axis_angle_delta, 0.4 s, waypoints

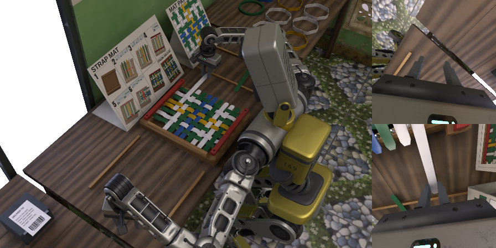R 466 -225 52, 0 0 -100, 100 3 0, 18. L 257 537 106, 0 0 -100, 88 48 0, 50. Base. Camera -202 878 1206, 38 -53 -76, -82 -58 0

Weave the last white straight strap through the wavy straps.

right position: 0.0 1.1 0.0; gripper: 1.4
base: 0.0 0.0 0.0
